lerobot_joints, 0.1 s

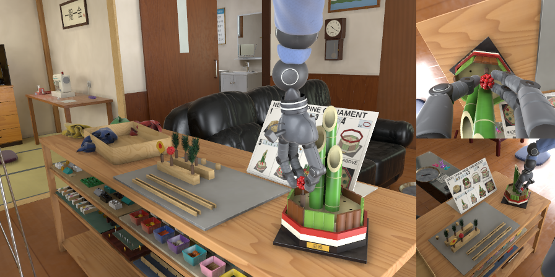R joints 87 66 -120 101 -52 -16 53, 676 -549 156, 16 -6 -99, 35 94 0, 20, tips 0 -22 176, 15 20 177, -15 21 178. Torso joints 932. Camera -20 -967 476, 66 71 -25, 73 -69 -4
{"j1.pos": 87.0, "j2.pos": 65.8, "j3.pos": -120.5, "j4.pos": 101.4, "j5.pos": -51.7, "j6.pos": -15.8, "j7.pos": 52.9, "grip.pos": 13, "thumb_x.pos": 0.0, "thumb_y.pos": -21.6, "thumb_z.pos": 175.7, "index_x.pos": 15.2, "index_y.pos": 20.3, "index_z.pos": 177.4, "middle_x.pos": -15.2, "middle_y.pos": 21.3, "middle_z.pos": 177.7, "t1.pos": 932.1}

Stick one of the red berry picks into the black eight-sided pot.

{"j1.pos": 86.0, "j2.pos": 65.4, "j3.pos": -120.5, "j4.pos": 100.7, "j5.pos": -50.7, "j6.pos": -15.9, "j7.pos": 52.5, "grip.pos": 3, "thumb_x.pos": 0.0, "thumb_y.pos": -7.6, "thumb_z.pos": 170.7, "index_x.pos": 15.2, "index_y.pos": 9.4, "index_z.pos": 173.5, "middle_x.pos": -15.2, "middle_y.pos": 9.3, "middle_z.pos": 173.7, "t1.pos": 932.2}
